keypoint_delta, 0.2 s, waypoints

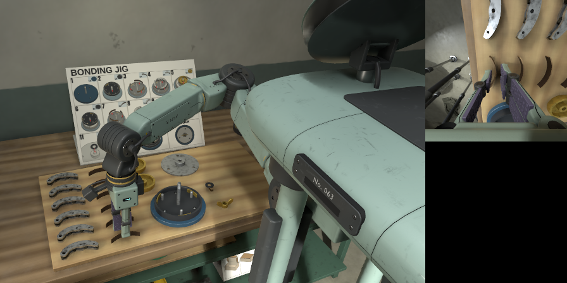R -159 682 692, 0 100 1, -44 -1 90, 18. Base. Camera 726, 4 52 85, 100 -8 0

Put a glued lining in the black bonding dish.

R500506501498499502502500494 B500500500
